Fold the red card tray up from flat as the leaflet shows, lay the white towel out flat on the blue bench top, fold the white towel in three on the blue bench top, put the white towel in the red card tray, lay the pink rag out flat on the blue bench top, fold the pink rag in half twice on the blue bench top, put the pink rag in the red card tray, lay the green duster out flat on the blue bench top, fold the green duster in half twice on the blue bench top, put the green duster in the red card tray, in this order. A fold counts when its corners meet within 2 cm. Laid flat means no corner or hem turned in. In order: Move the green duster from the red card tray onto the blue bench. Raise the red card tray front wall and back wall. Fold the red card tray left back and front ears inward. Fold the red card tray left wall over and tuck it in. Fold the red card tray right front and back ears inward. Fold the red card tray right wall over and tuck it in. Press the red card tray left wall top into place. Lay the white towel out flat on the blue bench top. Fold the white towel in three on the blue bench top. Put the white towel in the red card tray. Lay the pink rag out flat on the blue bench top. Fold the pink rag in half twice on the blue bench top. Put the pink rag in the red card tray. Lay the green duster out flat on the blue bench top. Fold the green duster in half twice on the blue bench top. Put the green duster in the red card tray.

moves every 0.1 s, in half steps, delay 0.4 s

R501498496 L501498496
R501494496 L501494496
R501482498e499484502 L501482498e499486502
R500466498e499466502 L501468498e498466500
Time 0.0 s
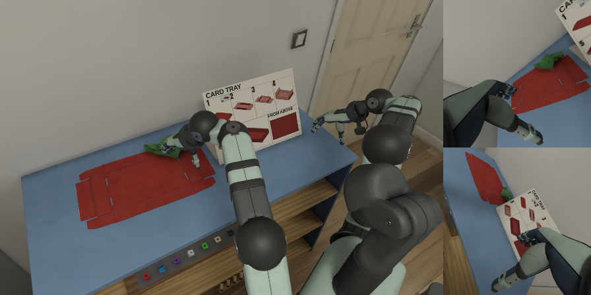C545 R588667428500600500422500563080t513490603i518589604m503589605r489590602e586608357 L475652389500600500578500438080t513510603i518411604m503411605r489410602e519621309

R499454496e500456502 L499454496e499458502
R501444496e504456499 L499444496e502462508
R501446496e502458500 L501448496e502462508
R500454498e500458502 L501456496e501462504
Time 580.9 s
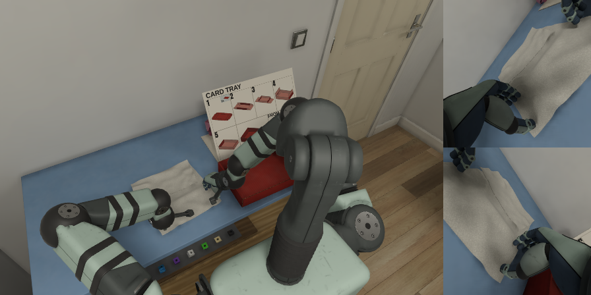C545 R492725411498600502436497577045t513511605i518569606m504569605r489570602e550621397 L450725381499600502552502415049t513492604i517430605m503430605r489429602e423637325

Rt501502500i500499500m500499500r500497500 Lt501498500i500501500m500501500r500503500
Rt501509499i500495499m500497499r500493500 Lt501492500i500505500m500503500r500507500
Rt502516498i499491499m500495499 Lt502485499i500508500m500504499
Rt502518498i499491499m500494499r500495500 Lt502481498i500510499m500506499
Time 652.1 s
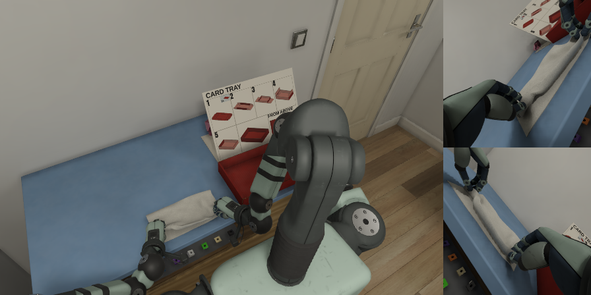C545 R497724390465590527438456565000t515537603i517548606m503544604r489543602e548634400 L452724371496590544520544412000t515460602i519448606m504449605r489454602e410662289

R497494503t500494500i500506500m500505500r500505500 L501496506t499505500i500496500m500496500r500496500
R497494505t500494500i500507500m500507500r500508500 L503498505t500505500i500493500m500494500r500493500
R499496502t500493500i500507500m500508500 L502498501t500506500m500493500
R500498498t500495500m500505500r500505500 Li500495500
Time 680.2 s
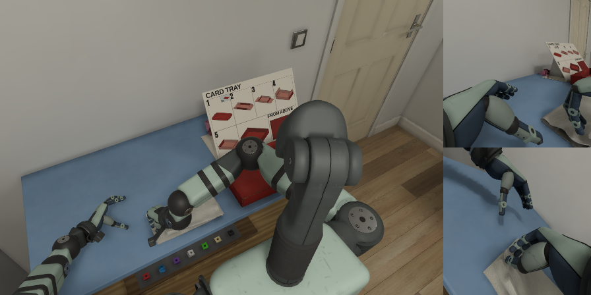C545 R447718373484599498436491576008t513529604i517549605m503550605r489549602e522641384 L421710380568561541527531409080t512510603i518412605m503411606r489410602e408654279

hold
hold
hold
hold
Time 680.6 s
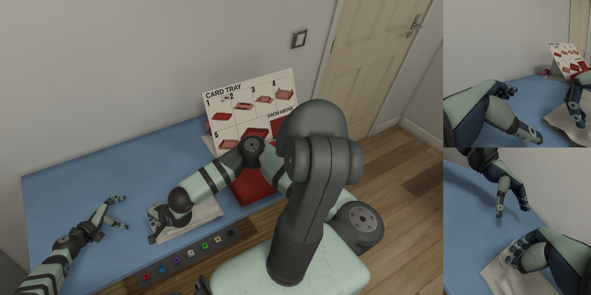C545 R447716373484599498436491576008t513529604i517550605m503550605r489550602e523642384 L421710381568561541527531409080t512510603i518412605m503411606r489410602e408653279

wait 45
R503500497505500503500t500497500i500503500m500503500r500503500
R501500496510502506500
R499500496512502507500t500494500i500506500m500506500r500506500
R500500498512504507500t500498500i500502500m500502500r500502500
R500500500512504507500t500496500i500504500m500504500r500504500
R500500498512502507500t500498500
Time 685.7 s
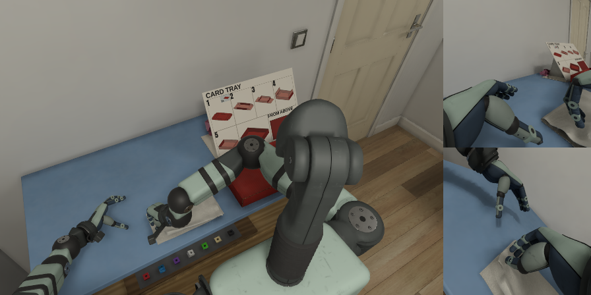C545 R447716373483598500436489576011t513528604i517551605m503551605r489551602e522642383 L421710381568561541527531409080t512510603i518412605m503411606r489410602e408653279

R500500498512502507500t500495500i500505500m500505500r500505500
R500502498512502507500t500492500i500508500m500507500r500508500
R502506500507502504500t500490500i500510500m500510500r500510500
R502512500t500489500i500511500m500510500r500511500
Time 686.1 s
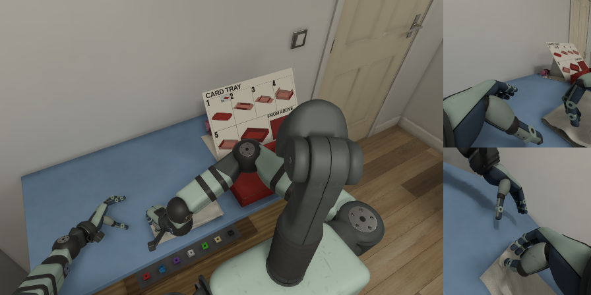C545 R446717373477597510439478576019t513524604i517555605m503556605r489556602e519643380 L421710380568561541527531409080t512510603i518412605m503411606r489410602e408653279

R502516500
R501516498
R501516498
R501516498e501524504
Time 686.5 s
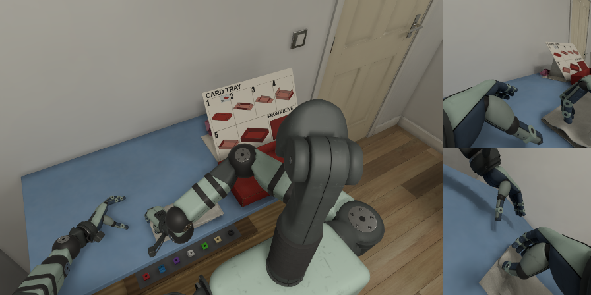C545 R446718373474595516440471575036t513515604i517564605m503564605r489565602e517644378 L421710380568561541527531409080t512510603i518412605m503411606r489410602e408653279

R500510502
R500502508e506514509
R499498511
R498498507
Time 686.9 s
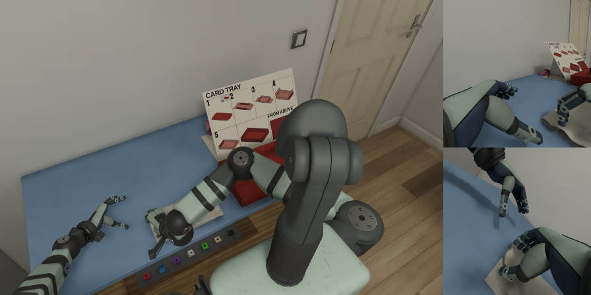C545 R445722373474595516440471575048t513509604i517570605m503569605r489570602e517648378 L421710381568561541527531409080t512510603i518412605m503411606r489410602e408653279

hold
R502498500
hold
hold
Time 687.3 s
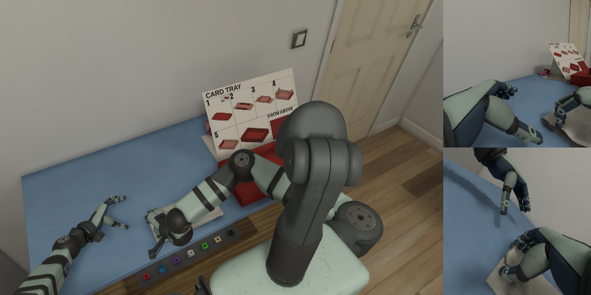C545 R444723374474595516440471575048t513509604i517570605m503569605r489571602e518649379 L421710381568561541527531409080t512510603i518412605m503411606r489410602e408654279

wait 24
R504494501
R504490501
R502488501
R501486504
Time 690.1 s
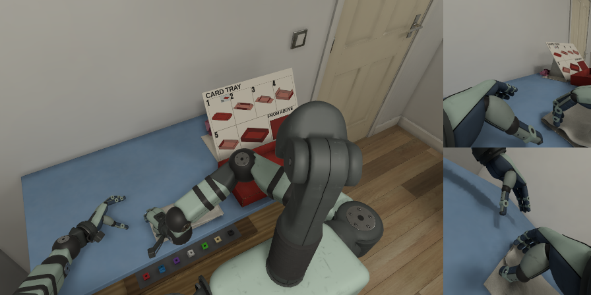C545 R444723375474595516440471575048t513509604i517570605m503569605r489571602e518649379 L421710380568561541527531409080t512510603i518412605m503411606r489410602e408654279

R501486504
R501488506
R501488506
R501490506
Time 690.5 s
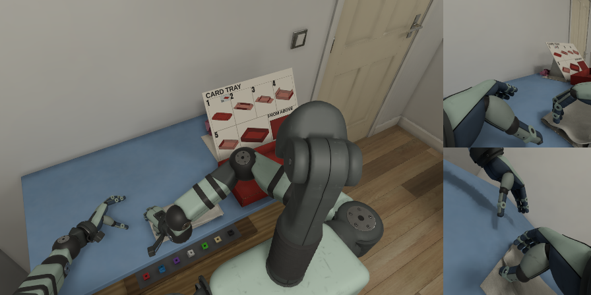C545 R444721375474595516440471575048t513509604i517570605m503569605r489571602e518648380 L421710380568561541527531409080t512510603i518412605m503411606r489410602e408654279

hold
R502498500
hold
hold
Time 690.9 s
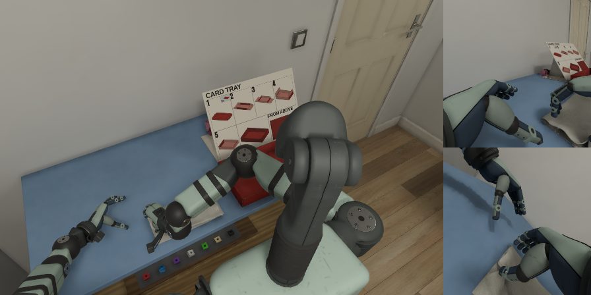C545 R444718377474595516440471575048t513509604i517570605m503569605r489571602e519646380 L421710381568561541527531409080t512510603i518412605m503411606r489410602e408654279

R504498499
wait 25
Le500496510
Le499484519
Le499478527
Le499478529
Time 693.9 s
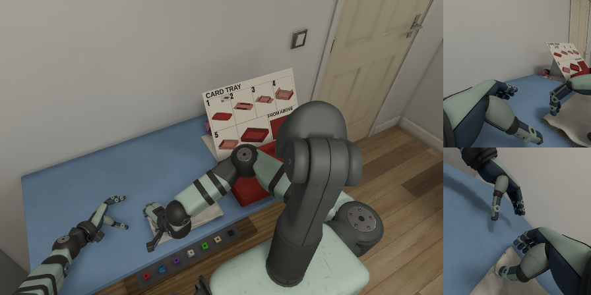C545 R443718377474595516440471575048t513509604i517570605m503569605r489571602e519646380 L421710380568561541527531409080t512510603i518412605m503411606r489410602e408654279

Le500476533
Le502476534
Le504478540
Le505480544
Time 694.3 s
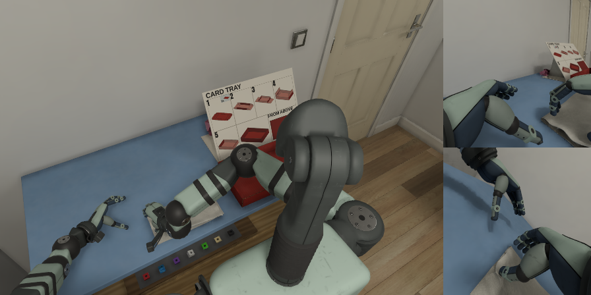C545 R444719377474595516440471575048t513509604i517570605m503569605r489571602e519646380 L421710380568561541527531409080t512510603i518412605m503411606r489410602e408649283

Le508480548
Le510484549
Le511490551
Le513490552
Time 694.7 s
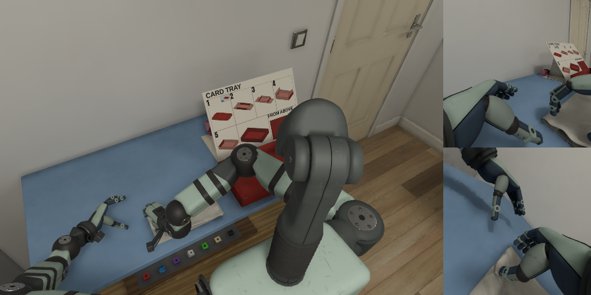C545 R444719377474595516440471575048t513509604i517570605m503569605r489571602e519646380 L421710380568561541527531409080t512510603i518412605m503411606r489410602e409643291

Le513494542
hold
hold
hold
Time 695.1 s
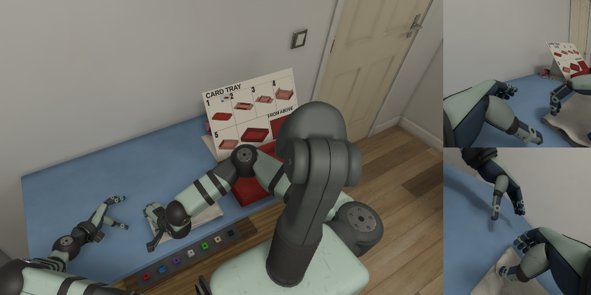C545 R443718377474595516440471575048t513509604i517570605m503569605r489571602e519646380 L421710381568561541527531409080t512510603i518412605m503411606r489410602e412639302

hold
hold
Lt506498501i500496499m500499499
Lt530479501i501490496m500492498r500497499
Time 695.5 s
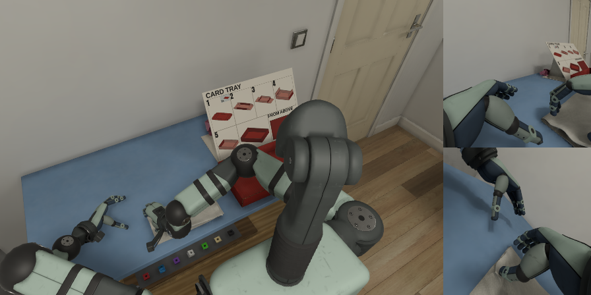C545 R443718377474595516440471575048t513509604i517570605m503569605r489571602e519646380 L421710381568561541527531409080t512510603i518412605m503411606r489410602e412639304

Lt548453490i503478487m500481495r499489496
Lt544431473i504473481m500469487r497476487
Lt514424461i503480485m500474487r496474483
Lt491442465i502491491m501480486r497481486
Lt482468481i501497497m501492493r499492494
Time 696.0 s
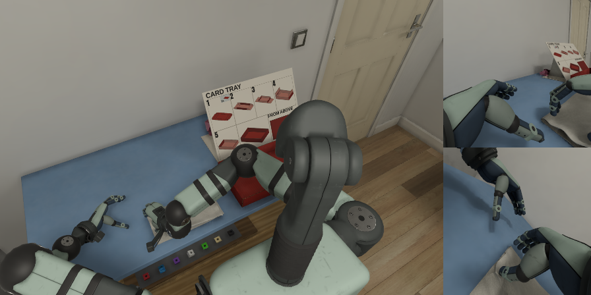C545 R443718377474595516440471575048t513509604i517570605m503569605r489571602e519646380 L421710381568561541527531409080t529501605i518406602m503406605r489409602e412639304

Lt488490496m500499498
Lt493501505i501506505m500526515r500509507
Lt492509511i502516513m500571510r503552516
Lt486514513i502519513m501588475r505583492
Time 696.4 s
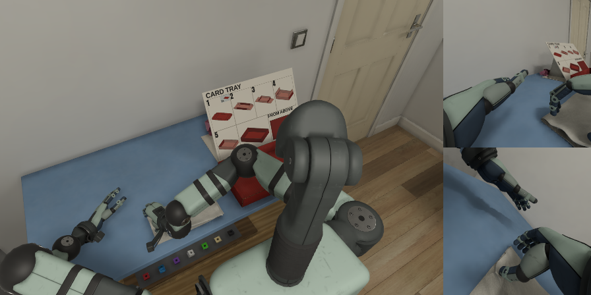C545 R443718377474595516440471575048t513509604i517570605m503569605r489571602e519646380 L421710380568561541527531409029t558421566i522383586m504375590r486382585e412639304

Lt482515510i502514509m501565452r506575458
Lt484511506i501509505m501526455r503540451
Li500507503
Lt496502500i499506503m500500493
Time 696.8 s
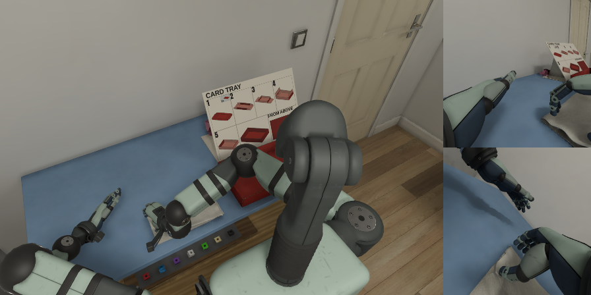C545 R443718377474595516440471575048t513509604i517570605m503569605r489571602e519646380 L421710380568561541527531409001t545420571i524392593m504421605r487410601e412639304

Lt500502501r500499495
R505494503500494498500 L505496497493496496500t500502500
R511488510497486495500 L506492492483490488500
R514486513494480491500 L510488491477486483500
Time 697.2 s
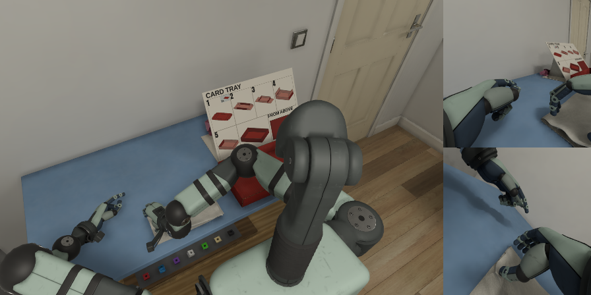C545 R443718377474595516440471575048t513509604i517570605m503569605r489571602e519646380 L421710380568561541527531409000t528433579i525405601m505467555r492469553e412639304

R514484515494478491500 L512490489475484482500
R514484513496478491500 L510490489475484482500
R513484511496476491500 L508488490475484482500
R512490514496474491500 L508490490475484482500
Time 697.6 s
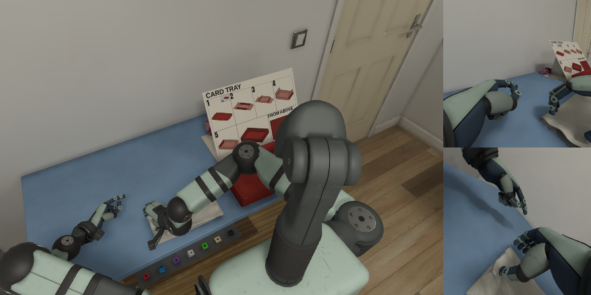C545 R444717378476596513435474571048t513509604i517570605m503569605r489571602e523642385 L421709379569560539534521408000t527435579i524408602m505467554r492468549e413634303

R510498514498472492500 L512490489475484482500
R508502516500468494500 L512490491475484482500
R508504515500466494500e528504522 L510490491475484482500
R508506515500468494500 L510492491475484482500
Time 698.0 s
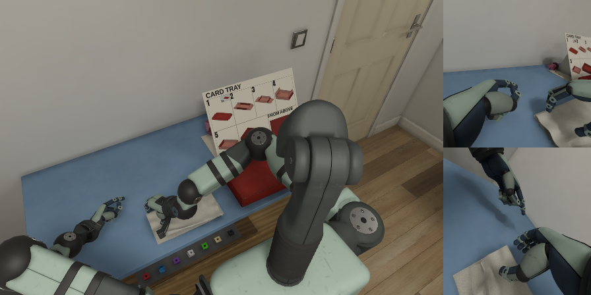C545 R447714381481598506421482559048t513509604i517570605m503569605r489571602e531637390 L423707377573557537546498411000t527435579i524408602m505467554r492468549e415625302

R508508515500468494500 L510492491475484482500
R508506515502468493500 L510492489475484482500
R508504515503468495500 L512490489475486482500
R510506514500468494500 L512490489475486482500
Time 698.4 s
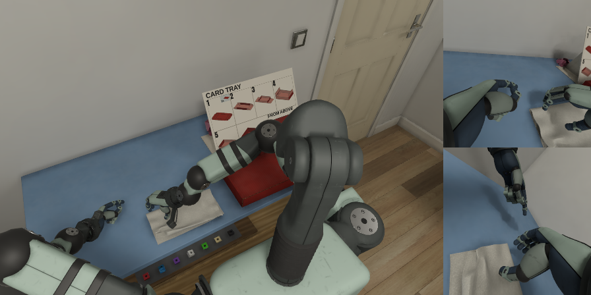C545 R448715384486599502409487538048t513509604i517570605m503569605r489571602e537636395 L425706375577553535555474421000t527435579i524408602m505467554r492468549e418618302

R510506514500468494500 L510490489475484482500
R508506515500468494500 L512494491477484481500
R506506515500468494500 L516498490477484483500
R504510509501476496500 L518502489477486483500
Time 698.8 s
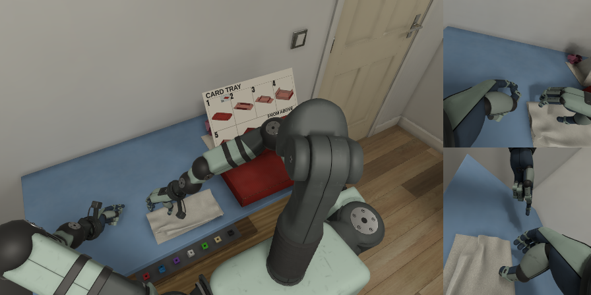C545 R450717388491600500401491515048t513509604i517570605m503569605r489571602e540636396 L427704373580548535558451435000t527435579i524408602m505467554r492468549e421613302

R503516503 L520504489477486483500
R502520500 L520504491475486484500
R504522499 L522504490475486484500
R504522499 L523506492477484483500
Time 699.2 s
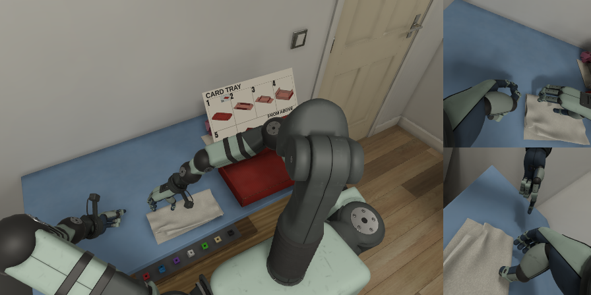C545 R451719391496600499401496491048t513509604i517570605m503569605r489571602e539637396 L429703372582544537557433452000t527435579i524408602m505467554r492468549e424609303

R502522500 L523508494477484483500
R501514498 L523508492477486481500
R501504498 L521506493477486481500
L520506491477486483500
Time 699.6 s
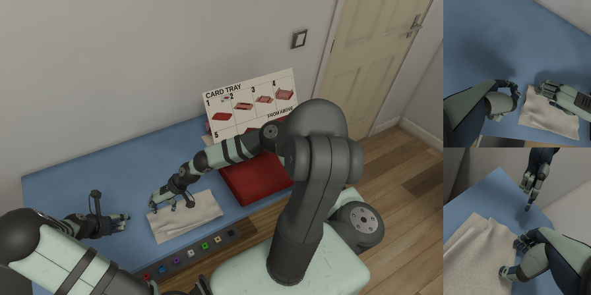C545 R451723391496600499401496489048t513509604i517570605m503569605r489571602e538640396 L433704370584539538551419472000t527435579i524408602m505467554r492468549e425608304

L520504491477486483500
L520504491477486483500
Rt500501501 L520506491477486483500
L519512493483488488500
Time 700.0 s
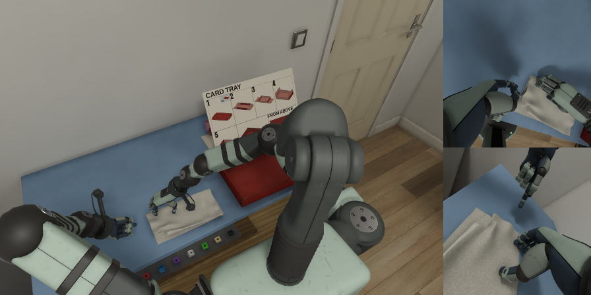C545 R451726391496600500401496489048t512508604i517570605m503569605r489571602e538642396 L438706368584535542541409493000t527435579i524408602m505467554r492468549e425609306

L516518500
L511516503
Rt501501500
Ri500499500r500498500
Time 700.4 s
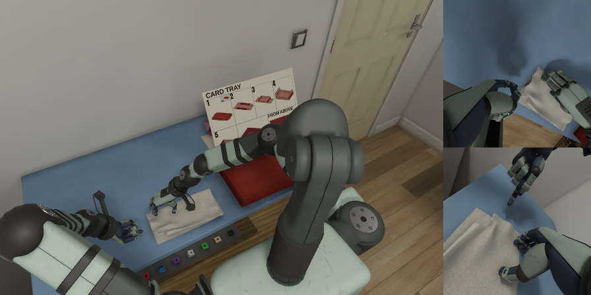C545 R451726391496600500401496489048t512508604i517570605m503569605r489571602e537641396 L442708367584531545529405513000t527435579i524408602m505467554r492468549e425610307

Rt501506499i500496500m500498500r500495500 L504500499500500500500
Rt501511499i500493500m500496500r500493500
Rt501510499
Ri500495499m500496500r500495500
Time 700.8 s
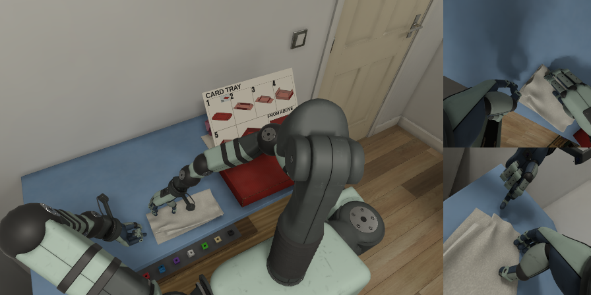C545 R451726391496600499401496489048t512509605i517570605m503569605r489571602e537641396 L443711367583531546528405515000t527435579i524408602m505467554r492468549e424612308

Rt500503500i500497500m500496500r500495500 L501498498
Rr500495500
Ri500498500m500497500r500496500
Rr500497500
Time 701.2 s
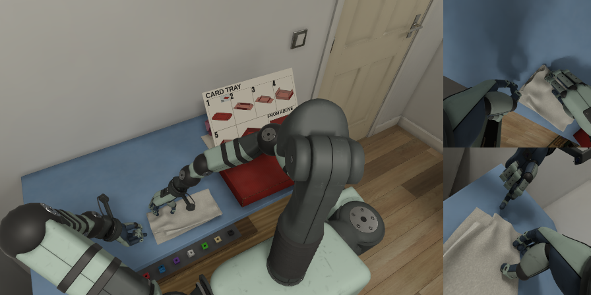C545 R451726391496600500401496489036t513516604i517564605m503566605r489564602e537642396 L443711367583531546527405515000t527435579i524408602m505467554r492468549e424612309

Rt499500500r500497500 L502500501501500498500
L503502503504500493500
L505506503507500488500
L505506505507500486500
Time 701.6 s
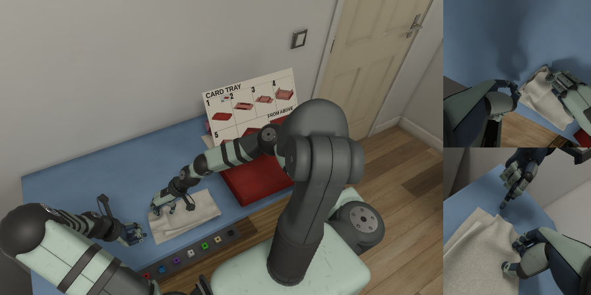C545 R451726391496600500401496489032t513517604i517561605m503562605r489559602e537642396 L443711367583531546527405515000t527435579i524408602m505467554r492468549e424612308

L505506505507500486500
L505506505507500488500
L505506503506500490500
L502502501503500495500
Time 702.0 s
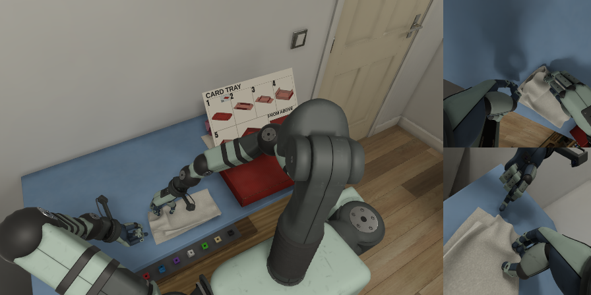C545 R451726391496600499401496489031t513517604i517561605m503562605r489556602e537642396 L444712368585524547521403511000t527435579i524408602m505467554r492468549e421617307

Rt500499500
hold
hold
L507498502
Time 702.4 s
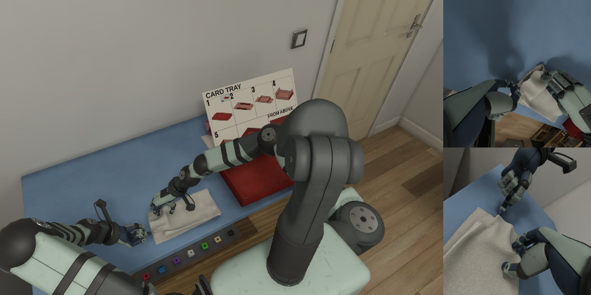C545 R451726391496600499401496489032t513517604i517561605m503562605r489556602e537642396 L444713369587514547512401507000t527435579i524408602m505467554r492468549e418622306

L509498504
L512500505
L512500505
L509498504501500498500
L507498502503500495500
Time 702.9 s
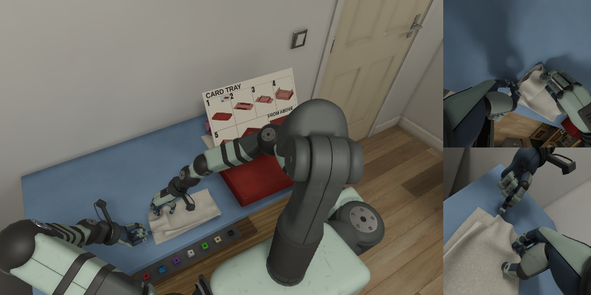C545 R451726391496600499401496489032t513516604i517561605m503562605r489556602e538642396 L445713370587514547512401507000t527435579i524408602m505467554r492468549e418621307

L507498502504500493500
L509498502504500493500
L508498500505500495500
L506498500503500495500
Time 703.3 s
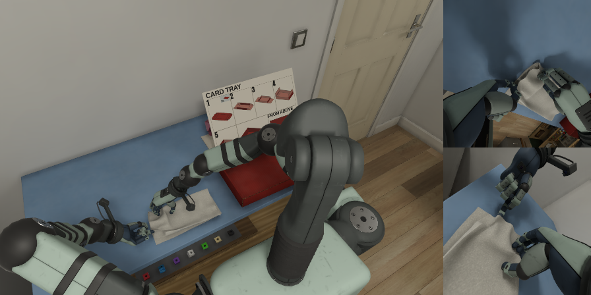C545 R451726391496600499401496489032t513517604i517561605m503562605r489556602e538642396 L446713371587512547511401506000t527435579i524408602m505467554r492468549e418623307

L504500501501500496500
hold
L504498499
hold
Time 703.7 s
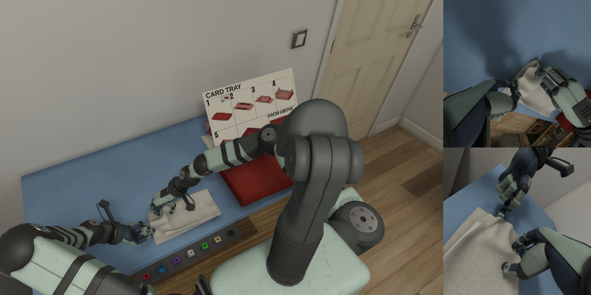C545 R451726391496600499401496489032t513516604i517561605m503562605r489556602e538642396 L448712371588506548506400503000t527435579i524408602m505467554r492468549e417625306

hold
L506496500
L513494501
L515494502
L516496504
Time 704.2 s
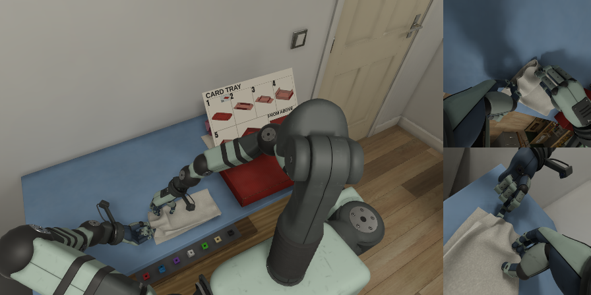C545 R451726391496600499401496489032t513517604i517561605m503562605r489556602e538642396 L448712371588505548505400503000t527435579i524408602m505467554r492468549e416626306

L516498500
L516498498
L516496498
L516496498
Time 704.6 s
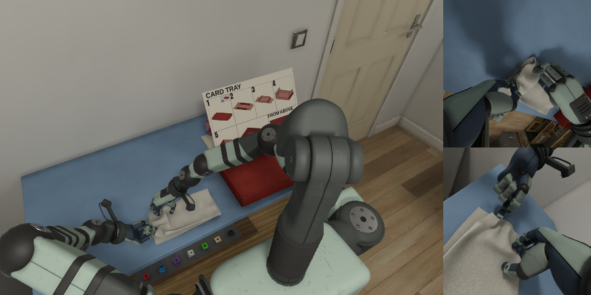C545 R451726391496600499401496489032t513517604i517561605m503562605r489556602e538642396 L450712372588505548505400503000t527435579i524408602m505467554r492468549e417625307

hold
hold
hold
L502500493
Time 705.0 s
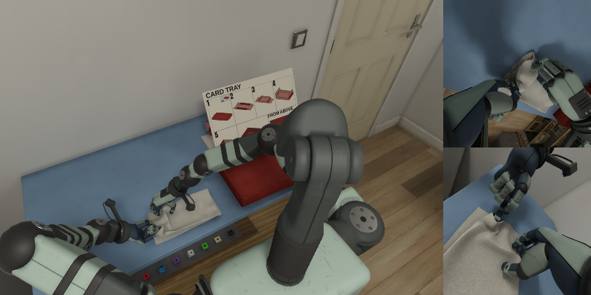C545 R451726391496600499401496489032t513517604i517561605m503562605r489556602e538642396 L453711372588505548505400503000t527435579i524408602m505467554r492468549e417624307

L503500487
L505500486
L505500486
L505500486
L502500485
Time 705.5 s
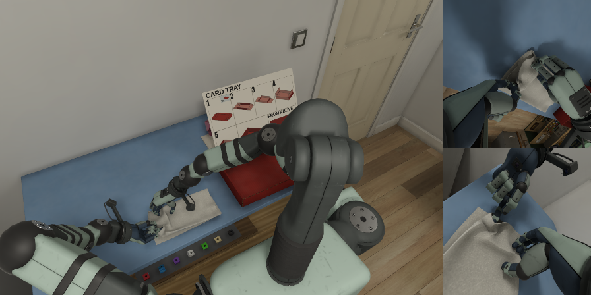C545 R451726391496600499401496489032t513517604i517561605m503562605r489556602e538642396 L453711371588505548505400503000t527435579i524408602m505467554r492468549e417624307

L502500485
L503500487
L502500493
L501500498
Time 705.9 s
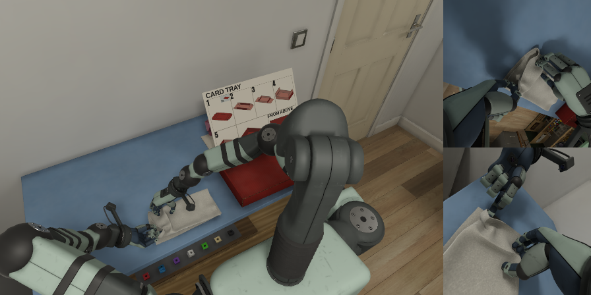C545 R451726391496600499401496489032t513517604i517561605m503562605r489556602e538642396 L454712368588505548505400503000t527435579i524408602m505467554r492468549e417623305

hold
hold
L507500502
L510502508
